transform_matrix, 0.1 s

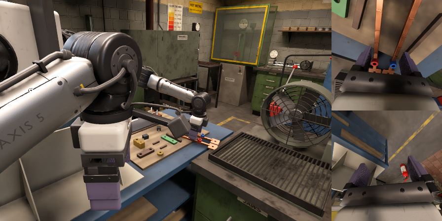R 347 -357 299, 0 0 -100, 0 -100 0, 94. L 611 262 44, -7 8 -99, 47 88 4, 70. Base. Camera 411 -615 510, 5 93 -37, 100 -5 3
right matrix: 1.000 0.001 0.001 0.347 0.001 -1.000 -0.001 -0.357 0.001 0.001 -1.000 0.299; gripper: 0.094
left matrix: -0.879 0.472 -0.069 0.611 0.467 0.881 0.080 0.262 0.098 0.038 -0.994 0.044; gripper: 0.070
base: 0.000 0.000 0.000

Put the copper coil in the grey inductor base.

left matrix: -0.880 0.470 -0.068 0.610 0.465 0.882 0.080 0.263 0.097 0.038 -0.995 0.031
